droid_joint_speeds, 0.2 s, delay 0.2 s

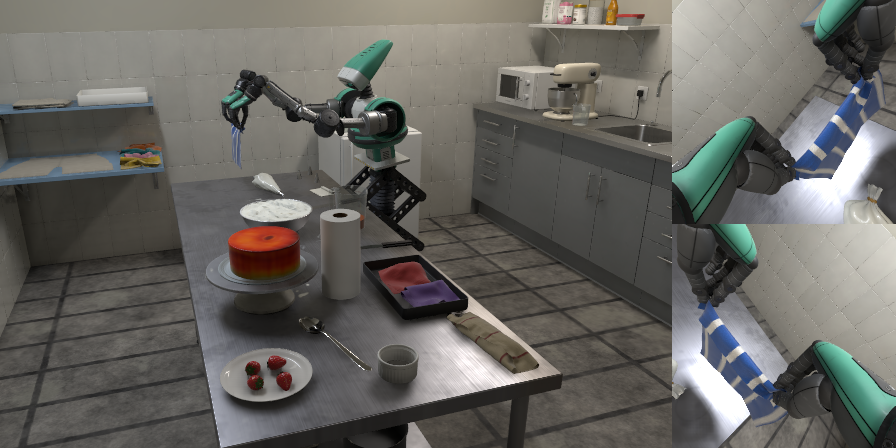R joints 94 10 -35 57 44 -90 5, 689 -95 1130, 3 1 -100, 93 37 3, 0, tips 14 37 125, 20 49 125, 4 50 125, -13 47 122, -27 49 109. L joints 97 10 -42 55 49 -88 10, 689 75 1131, 2 0 -100, -94 35 -2, 0, tips 15 -37 125, 21 -49 125, 3 -47 125, -12 -47 122, -28 -49 109. Torso joints 218. Base. Camera 1143 2637 1594, -31 -89 -34, -94 33 -1

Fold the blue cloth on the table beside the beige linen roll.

[-0.18, 0.22, 0.08, 0.77, 0.11, -0.39, 0.33, 1.00, 0.000, 0.000, 0.000, 0.000, 0.000, 0.000, 0.000, 0.000, 0.000, 0.000, 0.000, 0.000, 0.000, 0.000, 0.000, -0.20, 0.25, 0.11, 0.82, 0.08, -0.38, 0.35, 1.00, 0.000, 0.000, 0.000, 0.000, 0.000, 0.000, 0.000, 0.000, 0.000, 0.000, 0.000, 0.000, 0.000, 0.000, 0.000, 0.000, 0.000, 0.000, 0.00]
